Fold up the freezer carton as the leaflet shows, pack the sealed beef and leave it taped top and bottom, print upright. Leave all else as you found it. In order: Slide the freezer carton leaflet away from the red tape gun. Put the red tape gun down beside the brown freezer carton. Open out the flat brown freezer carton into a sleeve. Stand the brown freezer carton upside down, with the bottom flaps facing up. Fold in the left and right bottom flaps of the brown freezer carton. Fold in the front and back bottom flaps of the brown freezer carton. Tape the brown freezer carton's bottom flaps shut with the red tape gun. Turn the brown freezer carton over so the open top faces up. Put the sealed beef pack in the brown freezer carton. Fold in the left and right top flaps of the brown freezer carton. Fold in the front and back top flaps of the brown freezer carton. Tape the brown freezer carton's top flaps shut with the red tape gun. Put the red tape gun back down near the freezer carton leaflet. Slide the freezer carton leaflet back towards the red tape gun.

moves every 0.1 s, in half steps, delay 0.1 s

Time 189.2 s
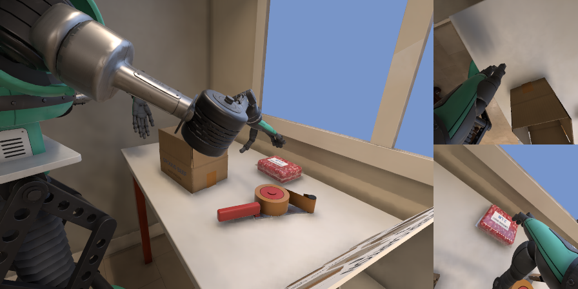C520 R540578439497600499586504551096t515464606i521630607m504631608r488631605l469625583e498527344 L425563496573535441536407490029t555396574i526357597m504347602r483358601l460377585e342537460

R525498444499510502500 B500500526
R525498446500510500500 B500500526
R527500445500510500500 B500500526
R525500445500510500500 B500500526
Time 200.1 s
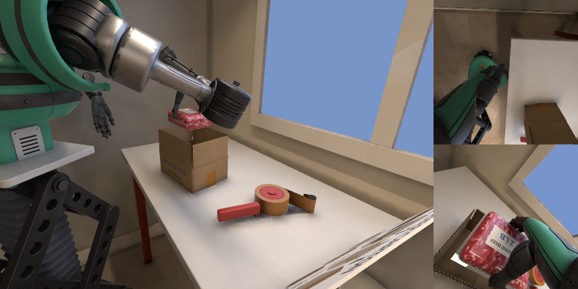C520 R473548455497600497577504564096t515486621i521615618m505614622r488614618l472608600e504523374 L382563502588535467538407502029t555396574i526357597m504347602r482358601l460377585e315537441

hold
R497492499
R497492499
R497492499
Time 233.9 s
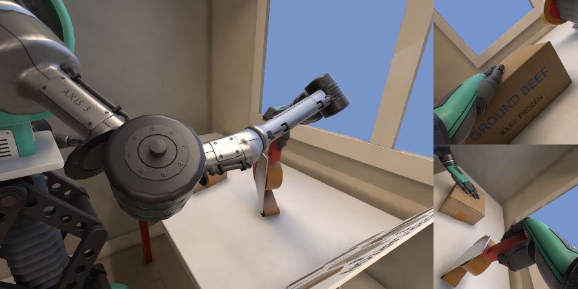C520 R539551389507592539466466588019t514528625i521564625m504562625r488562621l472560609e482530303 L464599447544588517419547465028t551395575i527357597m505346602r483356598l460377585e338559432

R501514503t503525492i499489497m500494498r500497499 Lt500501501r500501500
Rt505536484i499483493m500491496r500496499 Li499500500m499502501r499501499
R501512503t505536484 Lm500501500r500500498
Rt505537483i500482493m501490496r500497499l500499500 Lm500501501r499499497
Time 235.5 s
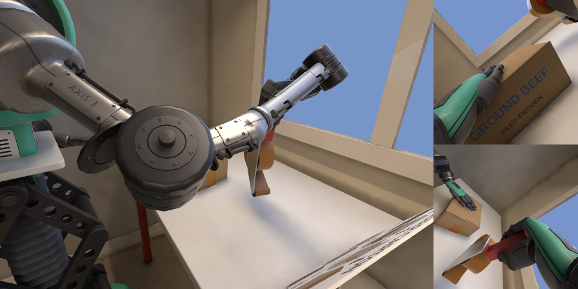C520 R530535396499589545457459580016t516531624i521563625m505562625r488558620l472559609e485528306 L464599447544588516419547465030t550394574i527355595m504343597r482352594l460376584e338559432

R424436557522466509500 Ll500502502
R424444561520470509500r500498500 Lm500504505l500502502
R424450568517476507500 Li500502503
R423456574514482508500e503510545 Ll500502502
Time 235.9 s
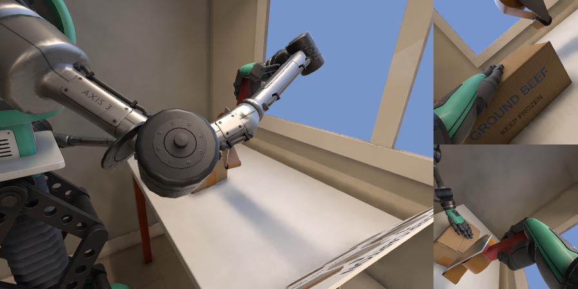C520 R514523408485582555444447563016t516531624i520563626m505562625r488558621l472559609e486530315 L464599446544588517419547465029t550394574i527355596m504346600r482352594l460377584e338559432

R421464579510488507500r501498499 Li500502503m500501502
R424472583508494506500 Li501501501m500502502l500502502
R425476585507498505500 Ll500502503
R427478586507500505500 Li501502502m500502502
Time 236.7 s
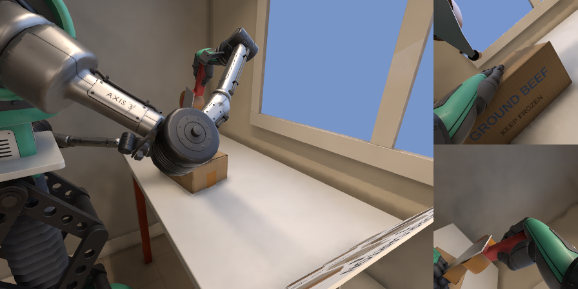C520 R482514443478578558442442557016t516531624i520563626m505562625r488557620l472559609e484533337 L464599447544588517419547465028t550395575i527357598m504347602r482352594l460378586e338559432

R425504594494500493500 Li501501499
R424508592491500490500 Li500501499
R422512591489502489500e491472572 Lt501500500i500500499
R425512590489502489500 Li500500497m500501501
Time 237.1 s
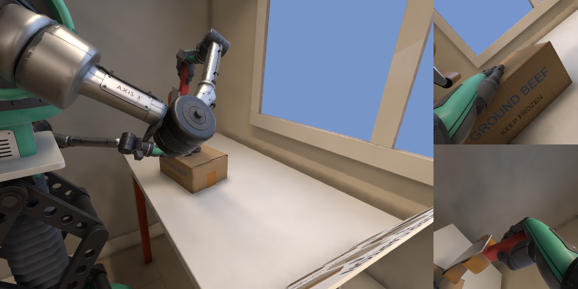C520 R466516462483584552438450561016t516531624i520563626m505562625r488557620l472559609e483528353 L464599447544588517419547465028t551395575i527357598m504347602r482352594l460378586e338559432

R424510592489502489500 Li500499496l500501500
R424512592489502489500 Li501498495
R436510579491502492500 Li500500499
R465506546 Li500500501l500500501
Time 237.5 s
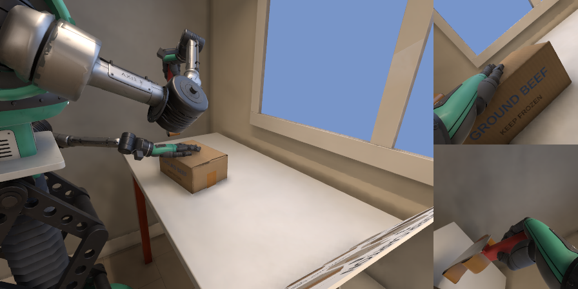C520 R451519480490589544435461565016t516531624i520563626m505562625r488557620l472559609e477521370 L464599446544588517419547465029t551394573i527355593m504346601r482352594l460377584e338559432

Li500500502l500499500
R506500501 Li500500502m501502503l500501502
Li500501502
R503502503t503535484i500480492 Ll500501501
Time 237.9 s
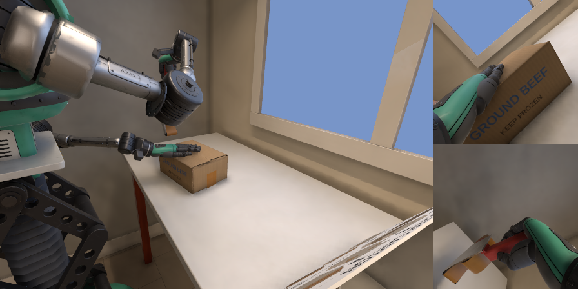C520 R450519481491589544435461565016t516531624i520563626m505562625r488557620l472559609e476520371 L464599446544588517419547465029t551394573i527355595m504345601r482352594l460376584e338559432

R501528507499498497500r500499500 Lt501502502i500502502m500502502
R499562508494498493500 Lm500503503l500501501
R499582506492498492500 Li499502502m500502502l500502502
R503580503492498492500 Lt500501502m500503502l500503502
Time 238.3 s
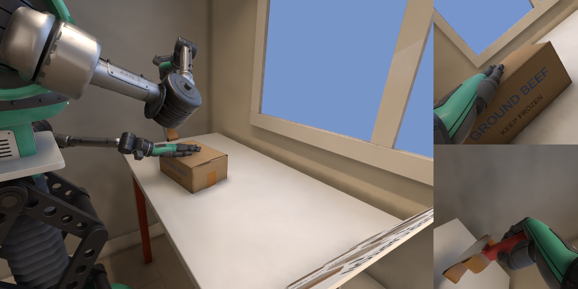C520 R449530482494591541433466566016t516531624i520563626m505562625r488557620l472559609e474523371 L464599447544588517419547465028t551395574i527356596m505346601r482352594l460377585e338559432

R515562491492498492500 Lm500503503l500502502
R526540474492498492500 Li499502502l500502502
R532520466488500486500 Li499502503m500504504l500503503
R530508465481500479500 Lm500503503l500502503
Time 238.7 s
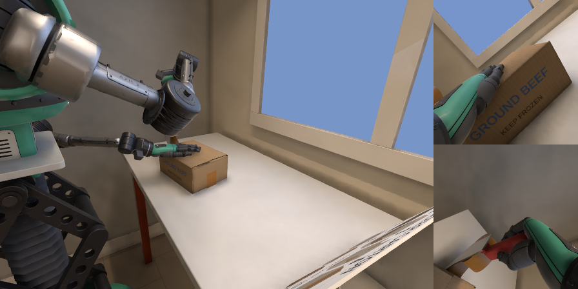C520 R453540478500594534430475567016t516531624i520563625m505562625r488557620l472559609e476525368 L464599447544588517419547465027t551394574i527357597m505347602r482352594l460378585e338559432

R529502467476502475500 Lm500503503l500502503
R529502469475502472500 Li500501501m500503504
R522502479483502480500 Ll500501501
R513500490t501534484i500478491r500499500
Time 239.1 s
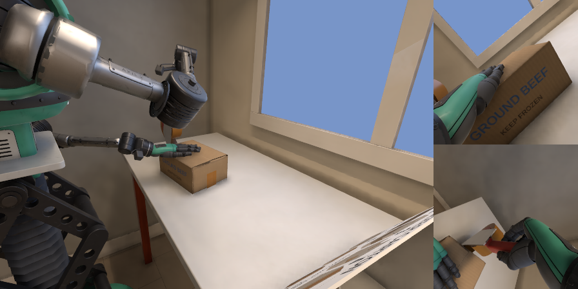C520 R459540472515596522428496570016t519534624i519566626m505564626r488557621l472559609e479520368 L464599447544588517419547465027t551395574i527357597m505347603r482352594l460378586e338559432

Rt498531485i501474490m500487495 Lm500502502
hold
hold
R512496503493500495500t496531485i498475491r500498499 Ll501501501
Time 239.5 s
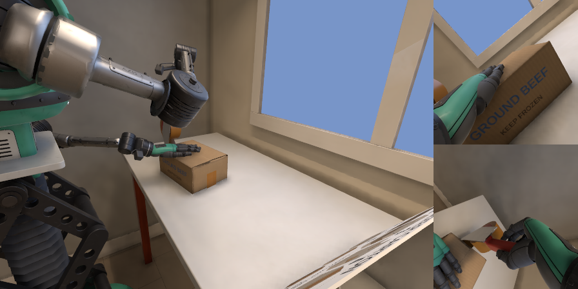C520 R459540472515596522429495570016t519533624i523566626m505564626r488556621l472559609e479520367 L464599447544588517419547465028t551395574i527357597m505347602r482352594l460378586e338559432

R520492509492500494500
R521484507493500497500 Ll500501500
R515476500496500498500
R510480496 Li499501501m499502503l500501501
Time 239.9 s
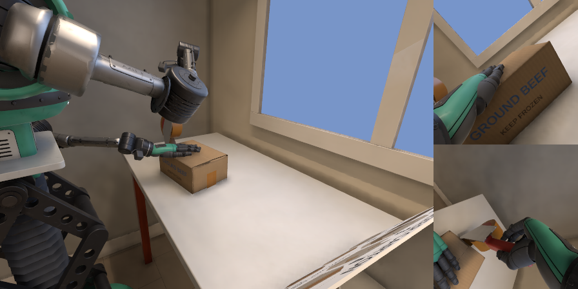C520 R462538473515597521429496570017t518533624i523566626m505564626r488555620l472559609e479518369 L464599447544588517419547465028t551395574i527357597m505347602r482352594l460378585e338559432

hold
hold
Ll500501502
hold
R504500502503500503500 Ll500500501
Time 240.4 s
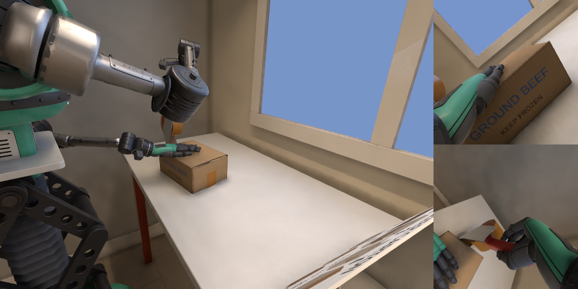C520 R462537472515597522429495570017t518533624i523566626m505564626r488555620l472559609e480518369 L464599446544588517419547465028t550394574i526357597m504347602r482352594l460377585e338559432

R500502504510500513500t496532485i497475490r500499500
R499502508515500517500 Ll500500499
R495502511517498520500
R495502513519498521500 Li500501501m500503502l500501501
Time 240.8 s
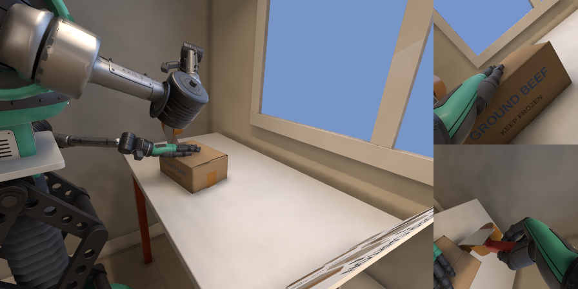C520 R461537474505595530430482569016t514533624i520564625m504564626r488556621l472559609e479523366 L464599446544588517419547465028t550395574i526357597m504347602r482352594l460377585e338559432

R493504512521500522500
R493504510521500522500t503531486i501478491m500485493r501497499 Lm500501501l500500499
R493504510521498522500e488528486 Lm500502502
R494502508515498515500t507530487m500482492r501495498 Li500500501
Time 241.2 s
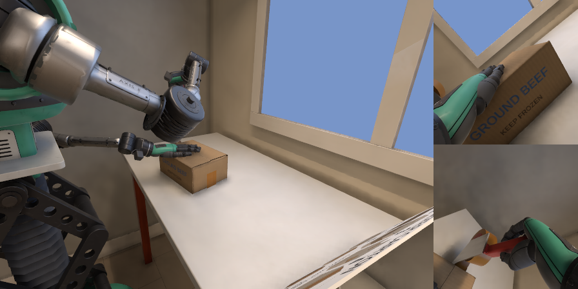C520 R459538476491590543433462564015t509533623i522562625m504566627r488557621l472559609e476530363 L464599447544588517419547465028t550395574i526357597m504347602r482352594l460377586e338559432

R498500504t508531486i497481492 Lm500502502l500500499
Lm500502502l500500499
Rt509532486m500483492r500497499 Li500503503m500503503l500500498
R500498500 Li500504504l500500498
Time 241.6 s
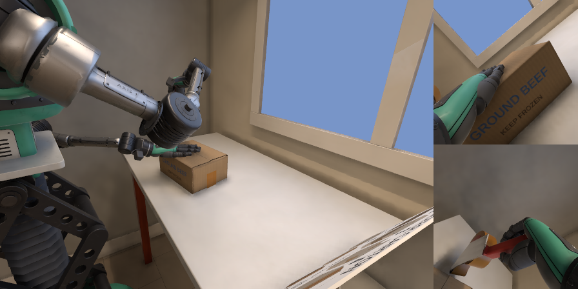C520 R458538477487587547435456562016t510533623i520562625m504565627r488556621l472559609e476531362 L464599447544588517419547465028t550395574i527356597m504347602r482352594l460377586e338559432

R488498502494504498500 Li500503503m500502503l500499497
R473498502487506490500 Li501500500l500498496
R481498494482506486500t509532486 Ll500498495
R503498482483504484500 Lt501500500l499497494
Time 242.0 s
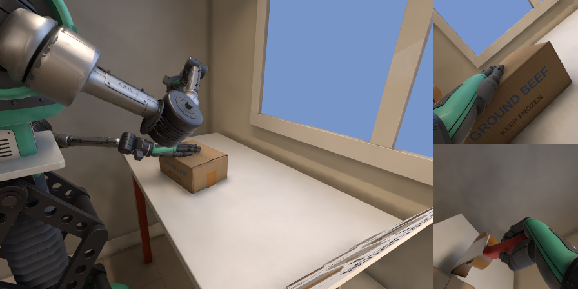C520 R455538477492590542434464566016t511533624i520563625m503565627r488555621l472559609e476528364 L464599447544588517419547465028t551395575i527356597m504347602r482352594l460377585e338559432

R524500475483502484500 Li500500499l499497494
R527500472485500485500r500501500 Ll499497493
R519500480489500489500 Lt500501501i500501501l499497494
Lt499501501l499498496
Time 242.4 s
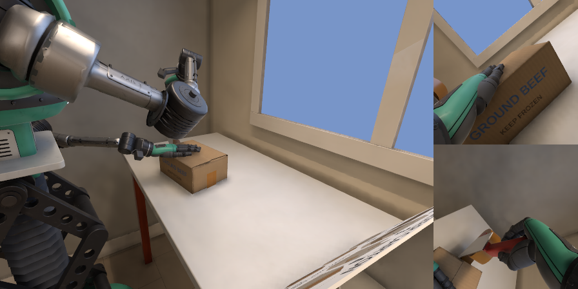C520 R459539472503595531432479570016t516532624i520563625m503562626r488553620l472559609e480524363 L464599446544588517419547465028t551394574i527356595m504346601r482352594l460375582e338559432

Rt504534485m501488495 Ll500501500
Lt498500501i500502502l500501501
R502498501498500499500 Li499502502m499504504l501502502
R502498501492500492500
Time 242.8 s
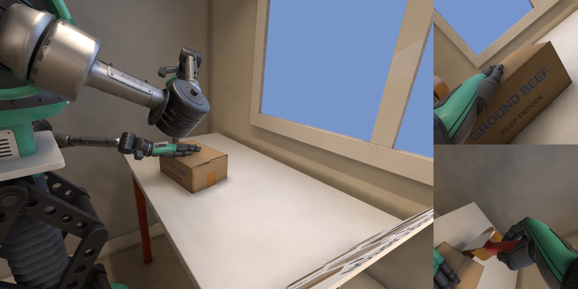C520 R459539471504595530432480571016t516531624i519563625m503562625r488554620l472559609e480524363 L464599447544588517419547465028t550394573i527356596m505346601r482352594l460376584e338559432

R502498501485500485500 Li499502503
R502498501480502481500 Lt499500501
R503500499476502479500t501533485i501478492r500499500 Ll500500499
R503500499481502483500 Ll500500499
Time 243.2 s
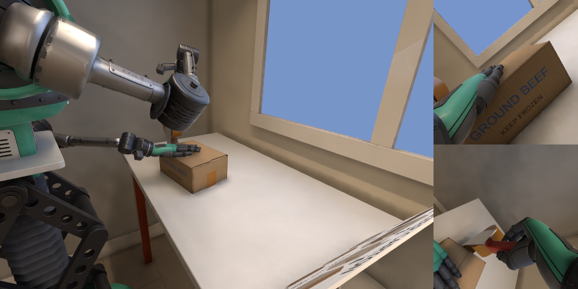C520 R459539471512597521431493572015t519533624i519565625m503562626r488555621l472559609e480519367 L464599447544588517419547465027t550394574i527357597m504347602r482352594l460377585e338559432

Rt496531486i501474490m502488494 Lt499500501i500501501l500500499
R506500496t494529487i499474491 Ll500500498
Ll500500498
Lt499501501l500499497
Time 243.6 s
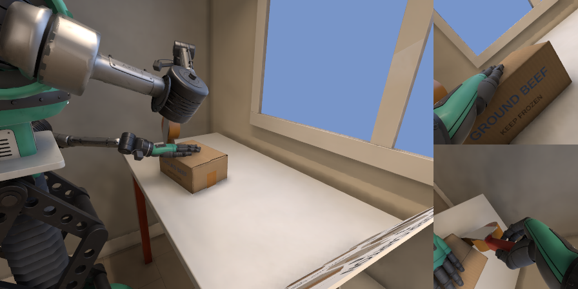C520 R459539471516597518431498573016t521534624i521567626m504563626r488554620l472559609e479518368 L464599446544588517419547465027t550394574i527356597m504347602r482352594l460377586e338559432

R507496499502498501500t493529487i500473490 Lt500501501l501498496
R510490498509498508500 Lt502502501m500502503l500498495
R513480495513500514500t492529486i499473489 Lt502501501l500497495
R515474491515500515500t495531486i496476490 Lt501501501l499498495
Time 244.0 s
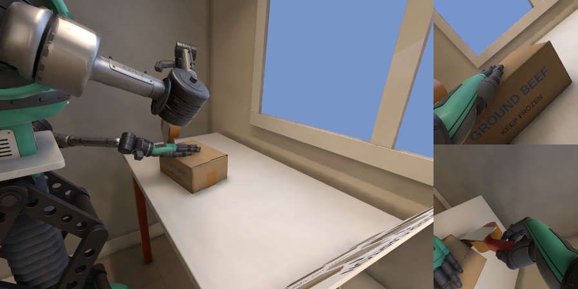C520 R460538471511597523431490572016t518532625i524564626m505563626r488554620l472559609e480521365 L464599447544588517419547465028t550395574i527356597m505346602r482352594l460376585e338559432

R511476494511500511500 Ll499497494
R508490497505500504500 Lm500502502l499497493
R502496501t500533485i501479492 Ll499497494
Li499502502l500500499
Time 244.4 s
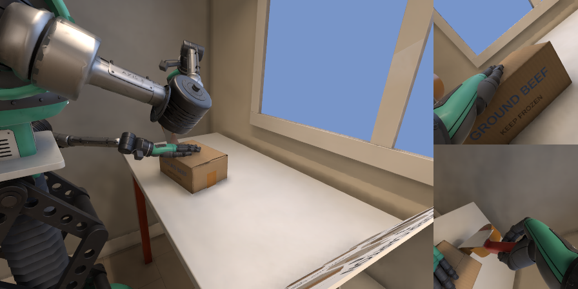C520 R461535470505595530432481571016t514532624i518563625m504563626r487554621l472559609e481522363 L464599447544588516419547465028t550394574i527356597m504346602r482352594l460374582e338559432

Lm500503503l500501501
R507494505496500498500 Ll500501501
R512490512493500495500 Ll500501501
R513490514491500492500 Lm499503503l500501501
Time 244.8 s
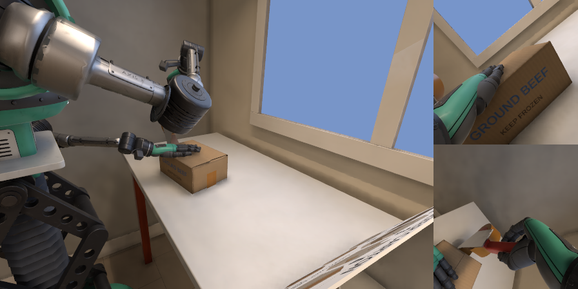C520 R462534471505596529432483571016t515532624i520563625m504563626r487554621l472559609e481521365 L464599447544588517419547465028t550395574i527357597m505347602r482352594l460376584e338559432

R509494510489500489500
R504494506488500488500 Ll500500499
R504496502488500488500
R504498500
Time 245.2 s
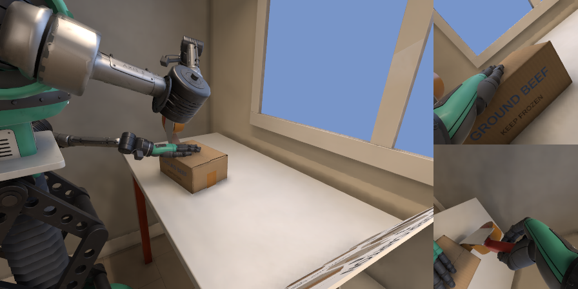C520 R463533473511597522431492572017t515532624i519564625m504563626r487554621l472559609e480516369 L464599447544588517419547465028t550395574i527357597m504347602r482352594l460377586e338559432

R505500498494500493500 Ll500500498
hold
Lm499503503l499500498
Lt501500501i499501501l499499497
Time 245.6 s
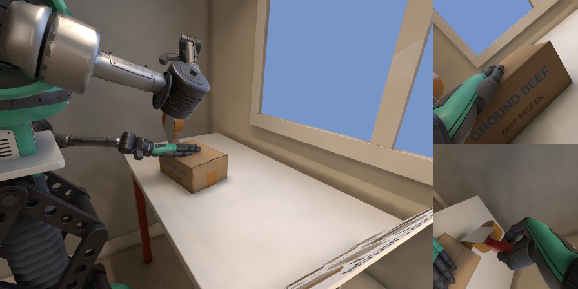C520 R463533473513597521431493572017t515532624i519564625m504563626r487554621l472559609e480516369 L464599447544588517419547465028t550395574i527357597m504347602r482352594l460377586e338559432

R506490496 Lm499503504l499498496
R507480494t498532486 Ll499498495
R513474484499500502500 Lt500501500m500503504l500497494
R521476472509500510500 Ll500497494
R531484459518500519500 Lt501501501i500501502m501503503l500497494
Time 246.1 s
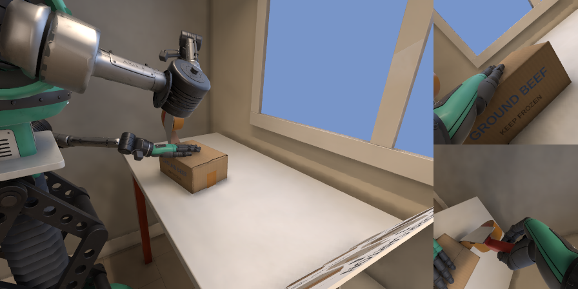C520 R464529471511597524431490572017t515532624i519564625m504563626r487554621l472559609e482517366 L464599446544588517419547465028t551394574i526357597m504346602r482352594l460376583e338559432

R536492450523500523500 Lt499500501l499497494
R537502448522500520500 Ll499498496
R536508450519500517500 Li500502502l500500499
R537512455513500514500 Ll500501501
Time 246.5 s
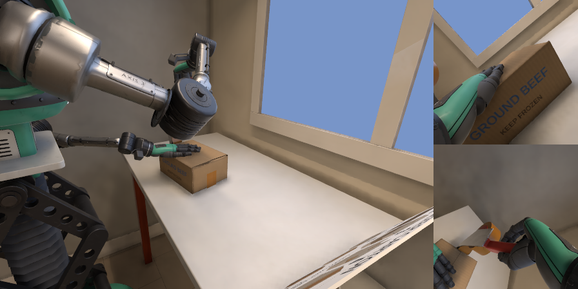C520 R469528462497592540434468568017t514531624i520563625m505563626r487554621l472559609e484527352 L464599446544588517419547465028t550394574i526356597m504347602r482352594l459374582e338559432

R538514455509500510500
R536512461508500508500t502533485e507514453 Li501501501l500501501
R532512466506500507500 Ll500501501
R522508479
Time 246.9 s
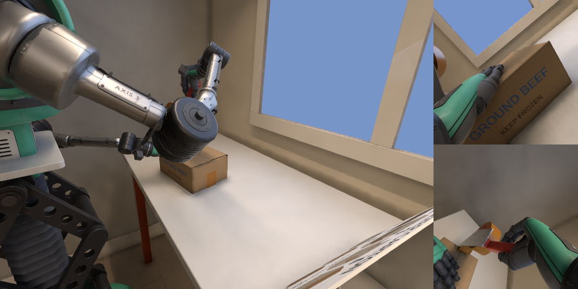C520 R476530453490587548437457565016t513531624i520563625m505563625r487554621l472559609e485531341 L464599446544588517419547465028t550394574i526356597m504347602r482352594l460377585e338559432

Ll500500499
R504504502
hold
L497520501l500500498
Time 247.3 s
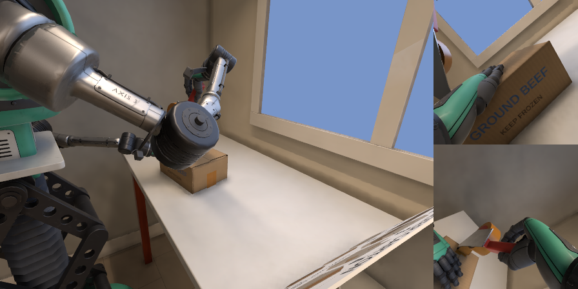C520 R478530451488587548438456565016t514531624i520563625m505563625r487554621l472559609e485532340 L464599447544588517419547465028t550394574i526356597m504347602r482352594l460377586e338559432

R505506498 L497506497i501502502l500500498
R509508493500500500500 L498488490l500499497
R513508490502500501500 L496480472499498502500l500498496
R512506488502500501500 L494478452499494502500t504501501i501500500l500497495
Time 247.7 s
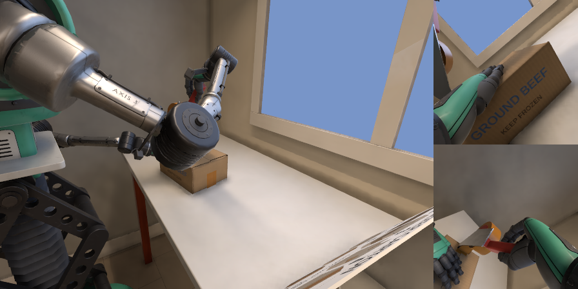C520 R479531450488586549438455564017t514531624i520563625m505563625r487554621l472559609e484533338 L463598445542589517419546464026t549394574i527358598m504348604r482352594l460378587e337559431

R511506485502500501500 L473486434t506502500i500499499m500499499l499498497
R511506485502500501500 L450494424m500498497l499499499e454494450
R513508484503500503500t503533486 L439504429i499499499e443488454
R516510483505500504500 L444510442m500498498
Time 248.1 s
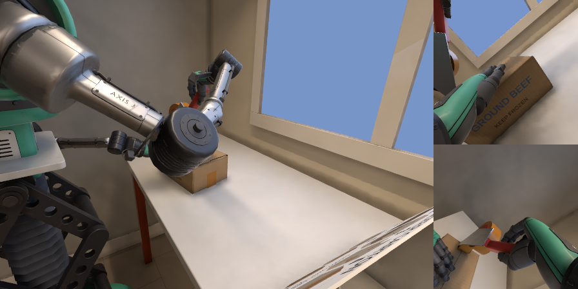C520 R482532448486585551439452563017t514531624i520563625m505563625r487554621l472559609e484534335 L456595432541589518419545462028t555396575i527357598m504348603r482352594l460377586e330559421

R524514475507500505500 L465520464l500498497
R529514467508498508500 L487528484
R536520461511498511500 L499530497l500499498
R539524458512500512500 L500526500l500499498
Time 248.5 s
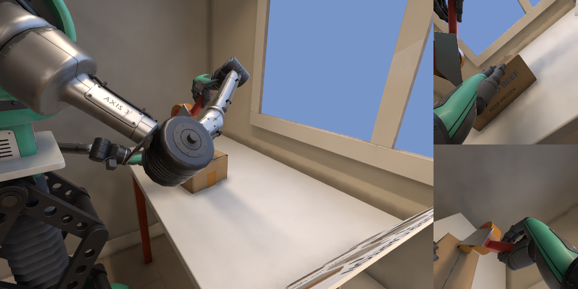C520 R486535442481581556442445560016t515531625i520563625m505563625r487554621l472559609e482538330 L450599425542589518419546462031t555396574i526356596m504345600r482352594l460377585e325558416

R528518470 L500520500m500502502l500501500
R512508488502500501500 Lm500503504r500501501
L499514502i501504504m500504505l500501501
R501500503 Li501504505m501504505r501502502l500502502
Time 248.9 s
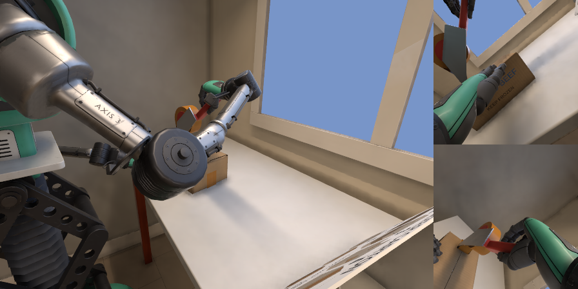C520 R491537437478576561444439556016t515531625i520563625m505563625r487554621l472559609e480539327 L450601425543588519420548463032t555396574i526354594m504344599r482352594l460375583e325558414

R502500501 Li501504505r501503503l500501501
R513506490 Lm501505505r501504504l500502502
R525514476500500500500 Li501505506m500505506r501504505l500502501
R534520467 Li501505506m500506506r501503504l500502501
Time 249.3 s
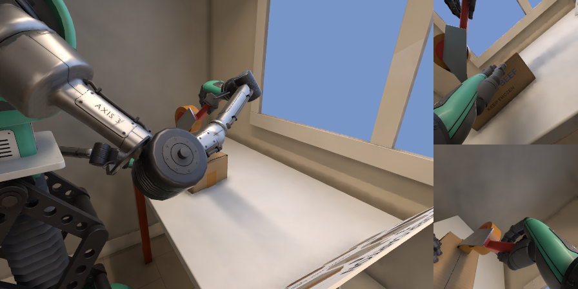C520 R492538436478576561444439556016t515531625i520563625m505563625r487554621l472559609e480540325 L450600426544588520420548463031t555396574i527355595m504345600r482353595l460376584e325558414

R534524467500500500500 L498516499i501506506m500506506r500504504l500501500
R525518478 Lm500506506r500505505l500501500
Li501506506l499500498
Lm500506507r501503504l499499497
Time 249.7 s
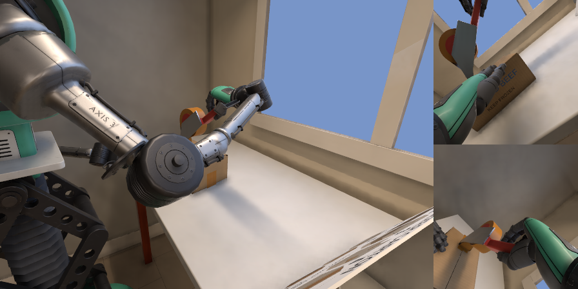C520 R497541430477574563446436555017t515532624i519564625m505563625r487554620l472559609e479540323 L450600426544588520421548463030t555396574i527356595m504346600r482354596l460377585e325558414

R501506503 Ll499499497
R502506501 Li500506507r501505505l499499496
R518508484 Lr500505506l499498495
R537510464496500498500 Ll499497494
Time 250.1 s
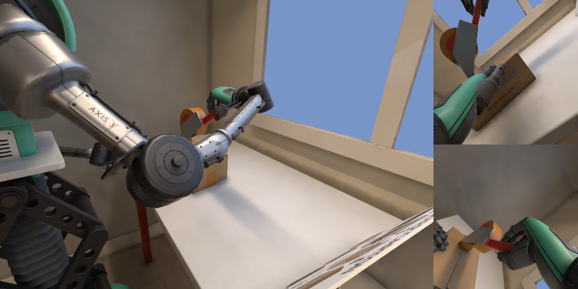C520 R498541429476574563446436555017t515532624i519564625m505563625r487554620l472559609e479540322 L450600426544588519421548463031t555396574i527356595m504346600r482354596l459375582e325558414

R551510448 Lm501507508l500501501
R552508444 Li501507508r500506507l501504506
R553504442e514480473
R553504442e514478473 Ll501502503
